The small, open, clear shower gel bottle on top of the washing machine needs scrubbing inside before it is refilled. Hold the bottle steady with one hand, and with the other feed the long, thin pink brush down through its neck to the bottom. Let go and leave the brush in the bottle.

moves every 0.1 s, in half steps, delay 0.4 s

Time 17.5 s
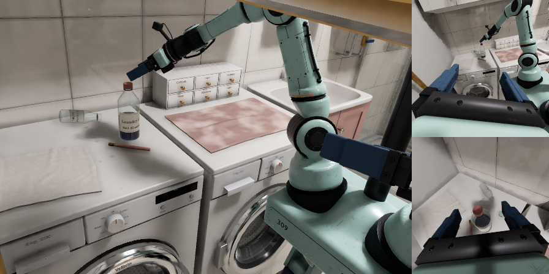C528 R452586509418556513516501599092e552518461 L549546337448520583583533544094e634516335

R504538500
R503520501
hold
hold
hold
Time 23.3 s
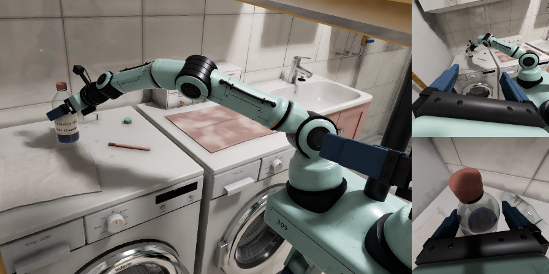C528 R392619497421555528533500594094e501564447 L549546337448520583583533544094e634516335

R550496490502496499500e518462463
R562492506503494501500e519462465
R569492534502492504500
R565496563502490508500
R545510583502486508500
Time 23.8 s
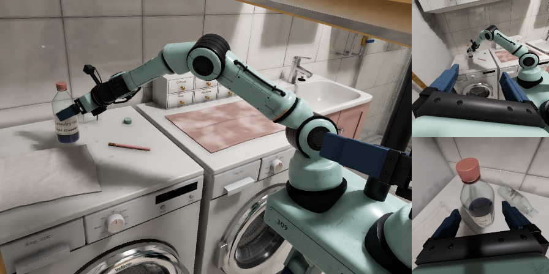C528 R402617494421555527533501594094e507551449 L549546337448520583583533544094e634516335

R525520592502484508500
R501532588502484508496
R481542582501488506500
R467548571501490506496
R463548562502492504500
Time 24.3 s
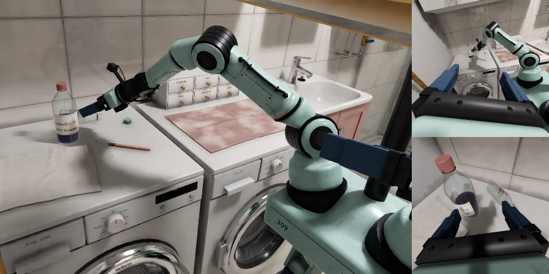C528 R415616505417551522525500597094e510546447 L549546337448520583583533544094e634516335

R467542548502492504500
R475528536
R485516520
hold
R498502501501500502500
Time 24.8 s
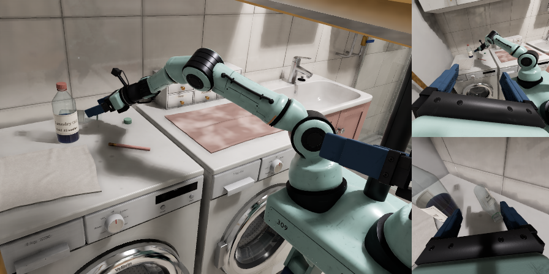C528 R410626522413547514516500599087e505563462 L549546337448520583583533544094e634516335

hold
hold
hold
R492506502
R482516504
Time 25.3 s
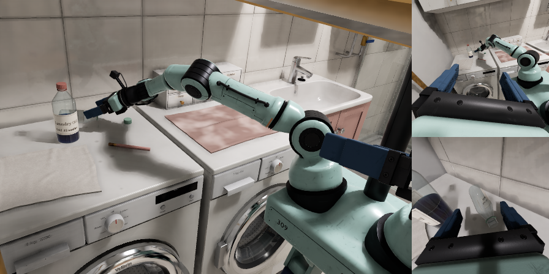C528 R407629526412546513514500599087e504572467 L549546337448520583583533544094e634516335

R470528507500502500500
R463536511500504500500
R459538511
R463536511500504500500
R470528507
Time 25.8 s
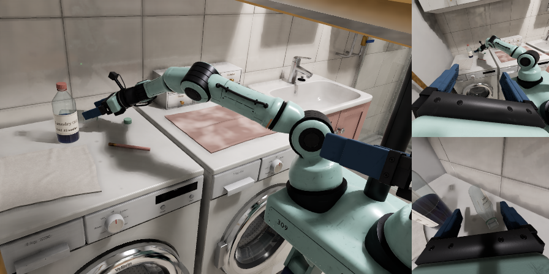C528 R405631526412545513514500599087e504574468 L549546337448520583583533544094e634516335

R478522504
R484514503
R490510502
hold
hold
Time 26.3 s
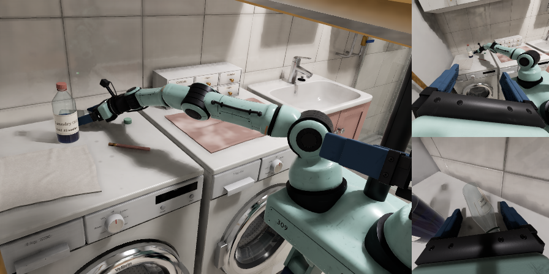C528 R397639528412546515517500599087e504591473 L549546337448520583583533544094e634516335

hold
R500500500500500500460
R500500500500500500460
R500500500500500500460
R500500500500500500485
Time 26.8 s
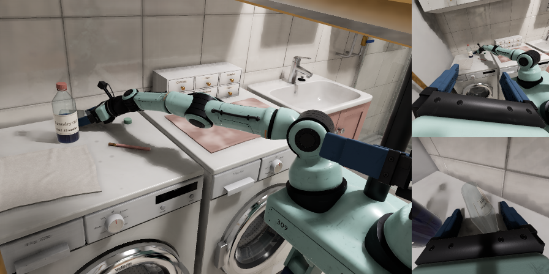C528 R395640529412546515517500599087e507599477 L549546337448520583583533544094e634516335

R500500500
R503496501
R506494499
R514488493
R521484488
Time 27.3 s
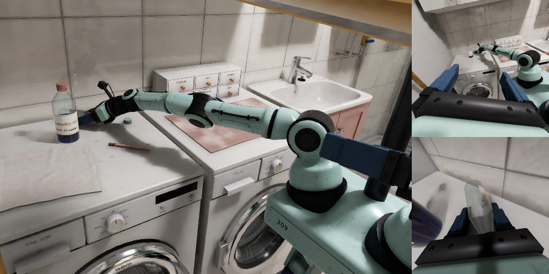C528 R395640529412546515517500599051e507599477 L549546337448520583583533544094e634516335

R533480485
R543480482
R546480481
R543482482
R531486486
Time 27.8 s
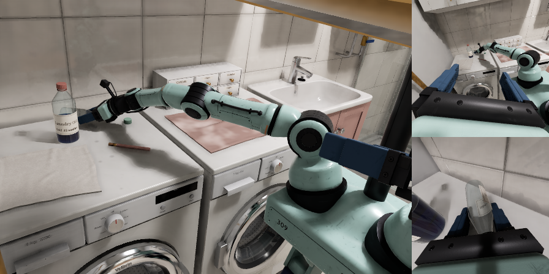C528 R398638528412545515517500599050e504590473 L549546337448520583583533544094e634516335

R520490491
R512496497
hold
hold
hold
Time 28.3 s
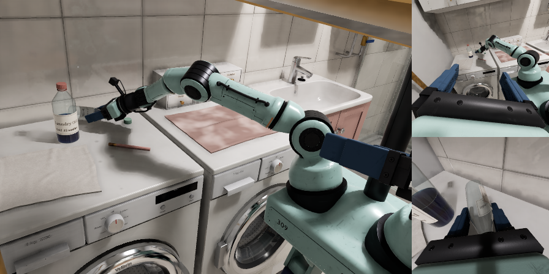C528 R407634524412545515517500599050e504573467 L549546337448520583583533544094e634516335

R513492494500498496500
R529484486502496490500e504460480
R553468475504494480500e514430469
R570460465507492472500e524410462
R580456454508490465500e536396459
R583456441510488460500e542398452
